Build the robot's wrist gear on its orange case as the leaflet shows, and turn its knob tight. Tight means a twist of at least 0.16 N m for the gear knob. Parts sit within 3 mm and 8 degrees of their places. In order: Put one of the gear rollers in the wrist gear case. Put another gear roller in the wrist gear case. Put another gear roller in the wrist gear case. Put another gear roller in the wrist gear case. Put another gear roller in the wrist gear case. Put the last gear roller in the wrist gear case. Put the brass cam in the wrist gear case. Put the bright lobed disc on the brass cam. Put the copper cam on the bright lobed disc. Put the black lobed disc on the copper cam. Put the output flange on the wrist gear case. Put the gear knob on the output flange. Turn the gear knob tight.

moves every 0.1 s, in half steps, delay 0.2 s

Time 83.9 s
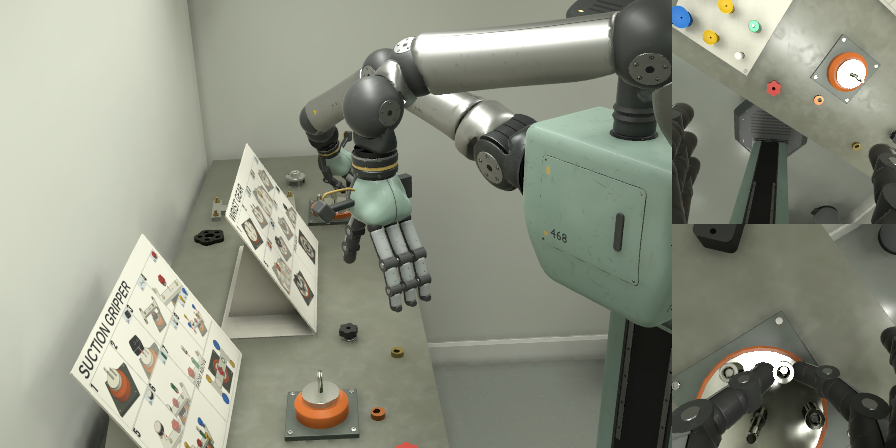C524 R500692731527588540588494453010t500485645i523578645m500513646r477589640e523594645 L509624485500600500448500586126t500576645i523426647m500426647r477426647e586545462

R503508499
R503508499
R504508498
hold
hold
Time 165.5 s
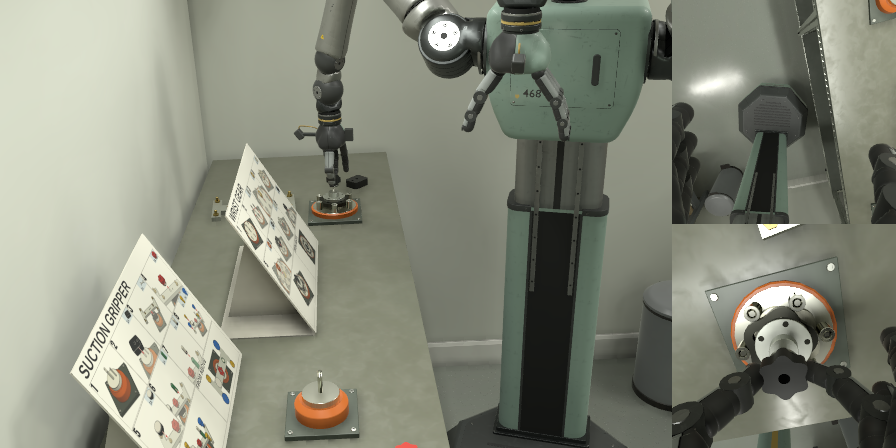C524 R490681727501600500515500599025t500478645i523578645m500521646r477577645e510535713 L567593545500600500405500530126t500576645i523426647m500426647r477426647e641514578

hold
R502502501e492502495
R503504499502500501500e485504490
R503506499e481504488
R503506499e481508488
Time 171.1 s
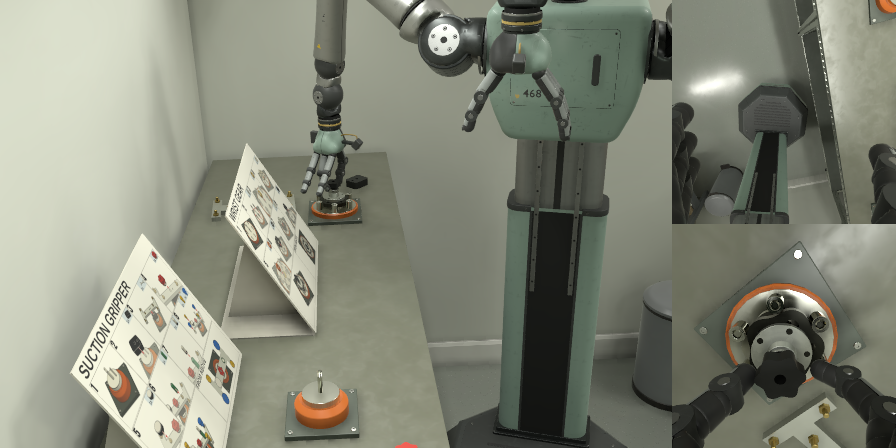C524 R491683726501600500468500405040t500470645i523601631m500528647r477601631e497538703 L568593545500600500405500530126t500576645i523426647m500426647r477426647e641514578

R503500502500386500500
R505498503499386502500
R503498502499388502500
R503498502500384500500
R503498502500384500500
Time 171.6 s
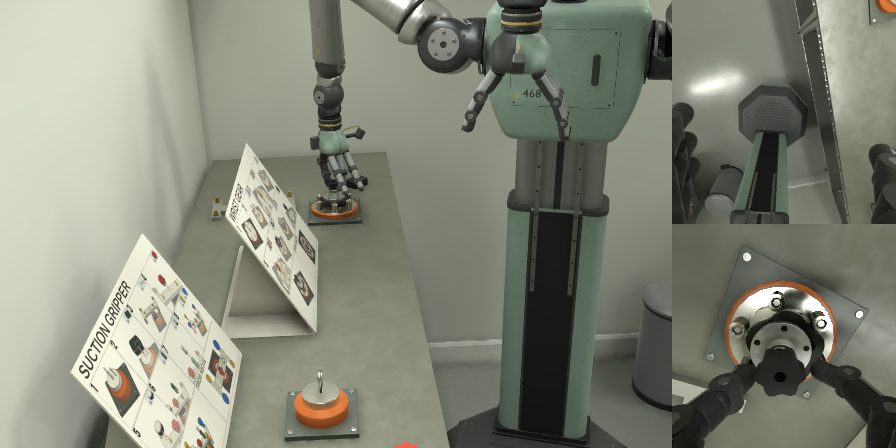C524 R491683726501600500569499427040t500470645i523601631m500528647r477601631e490541696 L568593545500600500405500530126t500576645i523426647m500426647r477426647e641514578

R502498501499384502500
R502500501499386502500
R502500504500386500500
R502498504500388500500e486514484
R502498501499388502500
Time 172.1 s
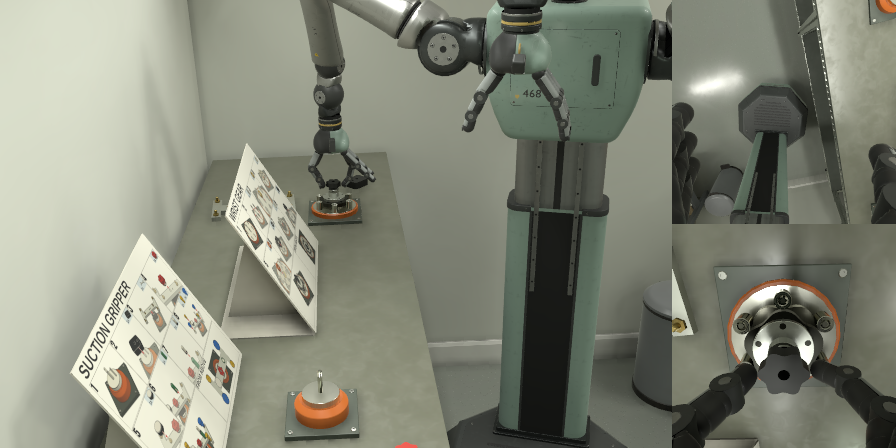C524 R491683726501600500596499528040t500470645i523601631m500528647r477601631e484545689 L568593545500600500405500530126t500576645i523426647m500426647r477426647e641514578

R502498501499384502500t500502500i500502498m500499500r500502498
R502498504500384500500t500505500m500495500
R501498503500390500500t500505500
R500500500499430502500t500505500m500495500
R502500501499474502500t500505500m500495500
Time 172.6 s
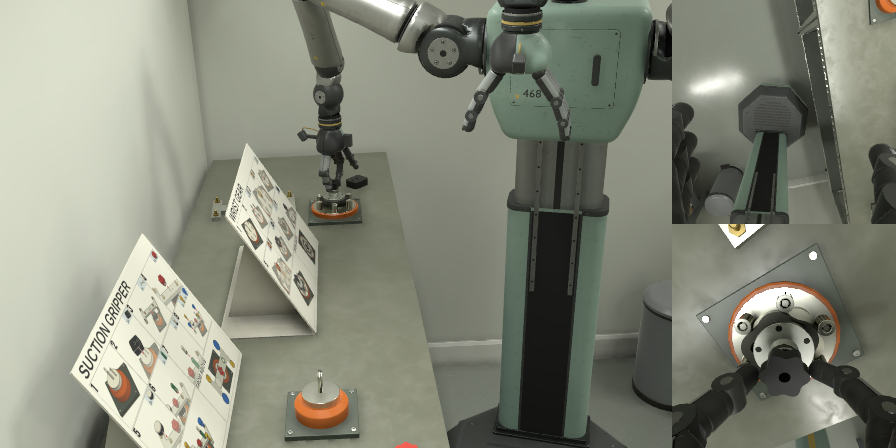C524 R491683726501600500521500598033t500473645i523600632m500525647r477600631e480549684 L568593545500600500405500530126t500576645i523426647m500426647r477426647e641514578

Rt500503499m500496499r500502498
R503498502500500500500t500509497i500500499m500486495r500499500
R502498501500506500500t500514495i500497503m500477491r500497503
R504498500500544500500t500515494i500494505m500476490r500494504
R506498502500588500500t500517494i500494504m500474490r500494504e513486518
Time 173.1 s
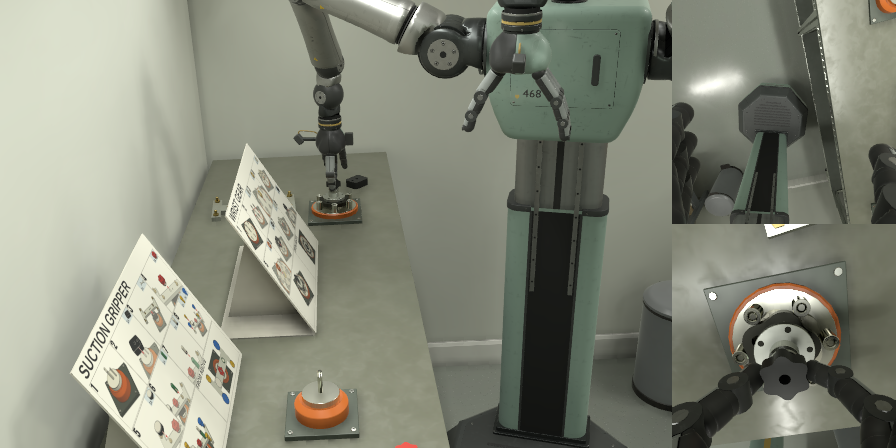C524 R491684727501600500511500599026t500478644i523598634m500521646r477597634e480550684 L568593545500600500405500530126t500576645i523426647m500426647r477426647e641514578

R506498502500610500500i500494504m500475490r500494504
R507498500500614500500i500495503r500493504
R507498500500616500500t500516494i500493504m500476490r500493504
R507498497500614500500i500493504m500477491r500493504
R507498497500614500500t500515494i500493504r500493504
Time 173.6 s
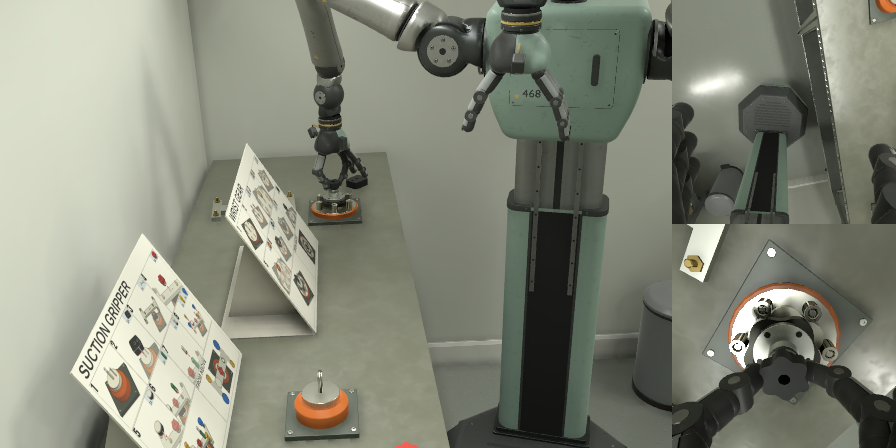C524 R491684727500600500589500546025t500478644i523589640m500520646r477587640e484546688 L568593545500600500405500530126t500576645i523426647m500426647r477426647e641514578

R507498497498616499500t500515495i500494503r500493504e520484525
R505498496498616499500
R505498496500614500500i500496502m500479492
R503498495500616500500
R503498495498614499500
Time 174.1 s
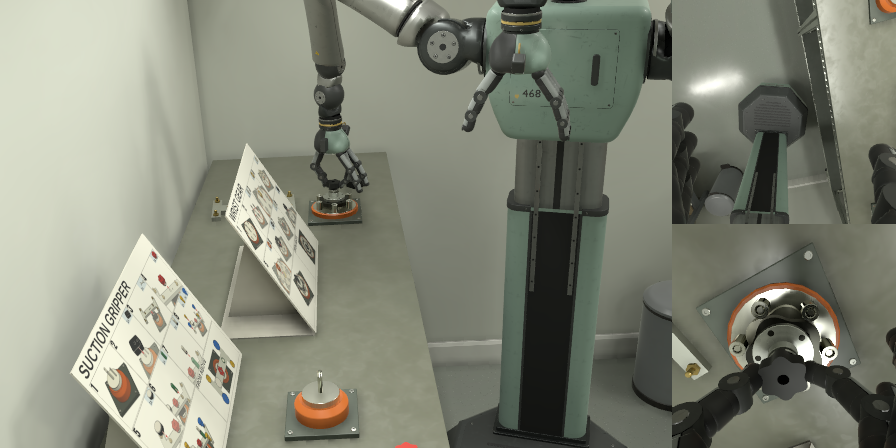C524 R491684727500600500582500443025t500477645i523580644m500520646r477579645e489542694 L568593545500600500405500530126t500576645i523426647m500426647r477426647e641514578

R502498497498614499500t500515495i500498501m500481493r500499500
R502500497500616500500
R502500497500616500500t500514495i500499500m500482493e529490533
R501498498500614500500
R501500498500614500500
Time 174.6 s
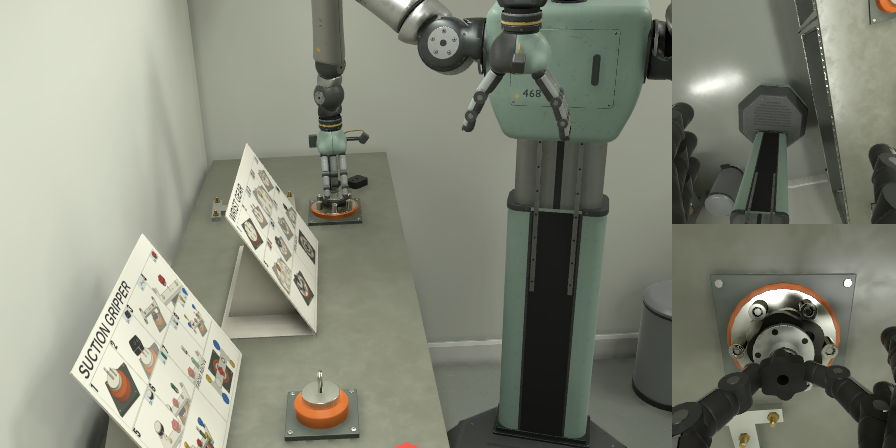C524 R491684726501600500487500401025t500477645i523578645m500520646r477578645e496539702 L568593545500600500405500530126t500576645i523426647m500426647r477426647e641514578

R501500498500614500500
R500498500499616502500
R500500500499614502500
R502500501500612500500
R502500501500614500500t500511496m500486495
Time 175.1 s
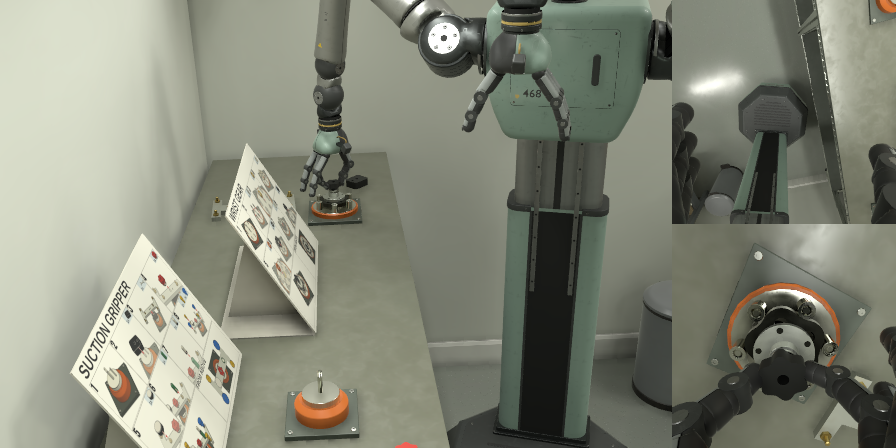C524 R491684726501600500406501466025t500477645i523578645m500520646r477578645e504538710 L568593545500600500405500530126t500576645i523426647m500426647r477426647e641514578

R502500501500616500500t500504499m500494499
R503500502500610500500t500499500m500499500
R503500502500570500500m500500499
R503500502500526500500t500499500m500500499
Rt500499500
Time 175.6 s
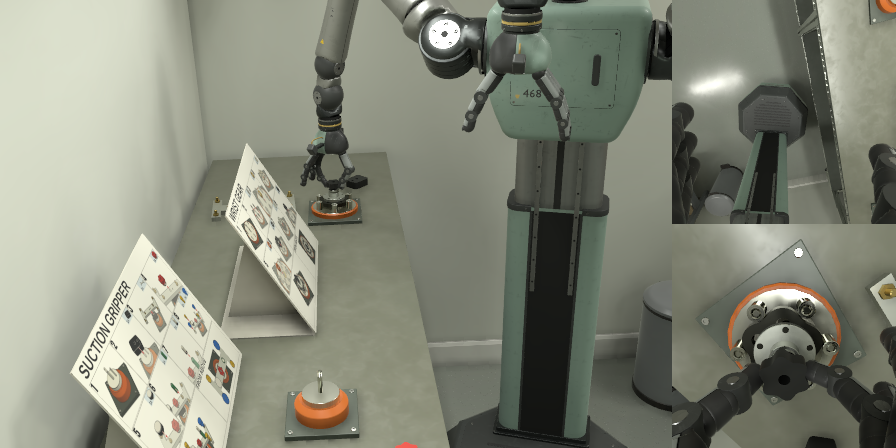C524 R490684726501600500418501557028t500476645i523578645m500522646r477578645e512538717 L568593545500600500405500530126t500576645i523426647m500426647r477426647e641514578

Rt500497500m500502500
Rt500494500i500507497m500505500r500507497
Rt500494500i500514492m500506501r500515491
Rt500497500i500514492m500504501r500519489
R502498504i500513491r500515490
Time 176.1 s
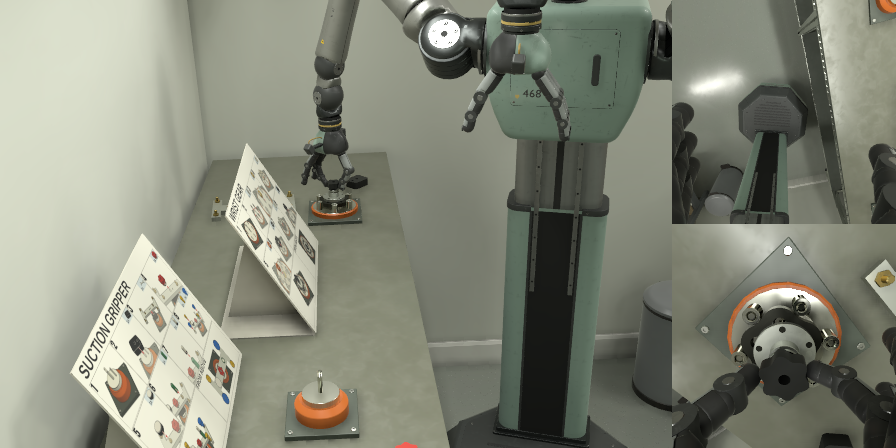C524 R491684726501600500419501558037t500471645i523584642m500526646r477584642e512538717 L568593545500600500405500530126t500576645i523426647m500426647r477426647e641514578

Ri500511492r500510492
R502498501i500509494
Ri500507495r500505495
hold
R502498501500478500500
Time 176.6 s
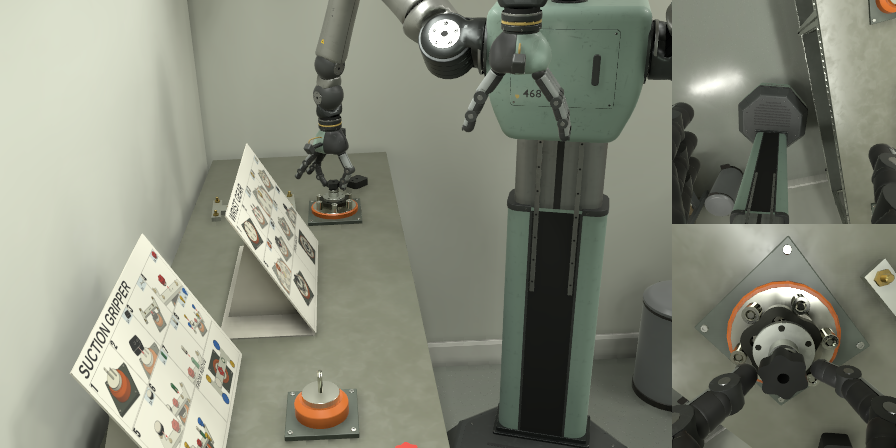C524 R491684727501600500418501558040t500470645i523601631m500528647r477597634e512538717 L568593545500600500405500530126t500576645i523426647m500426647r477426647e641514578

R500498500499432502500
R501498498499398502500
R501498498500388500500
R503498499500386500500
R503498499500386500500
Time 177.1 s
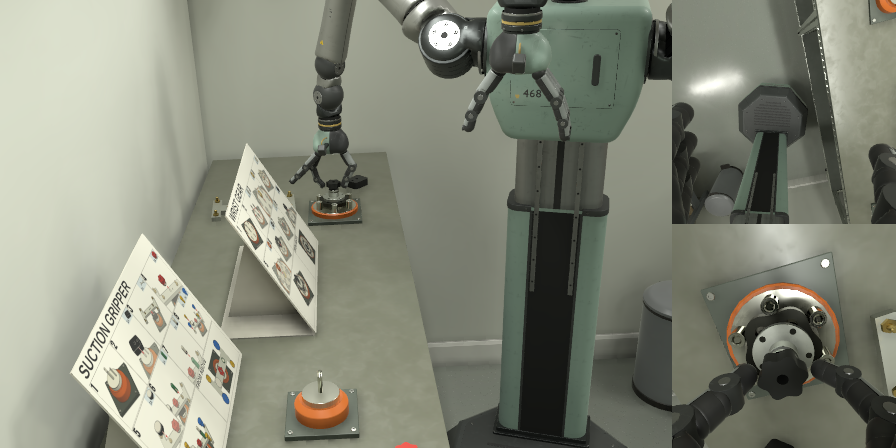C524 R490684726501600500400501496040t500470645i523602629m500528647r477598634e506538712 L568593545500600500405500530126t500576645i523426647m500426647r477426647e641514578

R503498499500384500500
R503498499499384502500
R503498502499386502500
R503500502500386500500
R502500501500384500500
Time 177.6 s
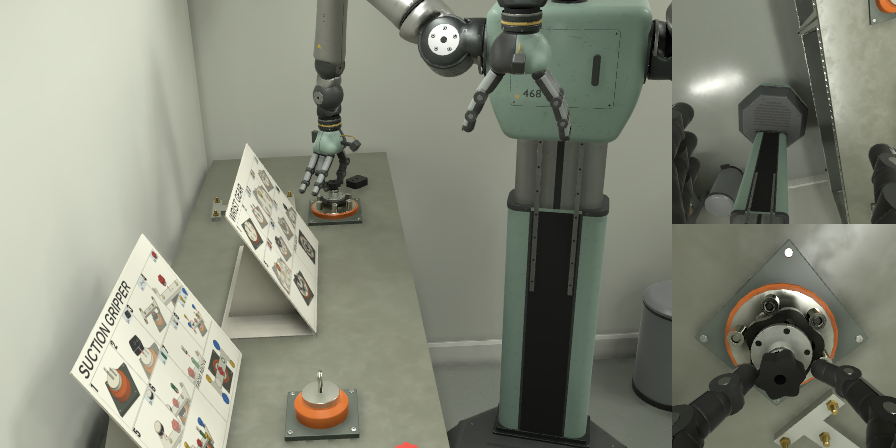C524 R491684726500600500458500409040t500470645i523602629m500528647r477598634e498538704 L568593545500600500405500530126t500576645i523426647m500426647r477426647e641514578

R502498501500386500500
R504498500500386500500
R506498502499386502500
R505498503499384502500
R503498502500384500500
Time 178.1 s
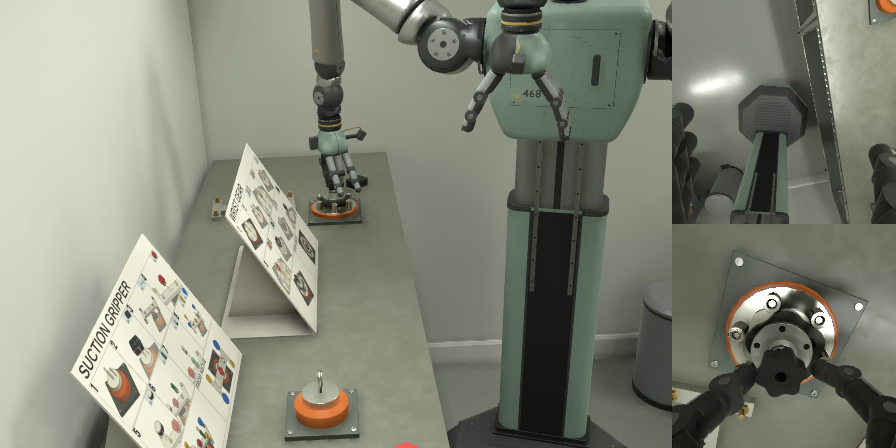C524 R491684726501600500561499420040t500470645i523602629m500528647r477598634e491541696 L568593545500600500405500530126t500576645i523426647m500426647r477426647e641514578

R502500501500386500500
R502500501499386502500
R502498504499386502500
R502498504500386500500e486514484
R502498504500384500500
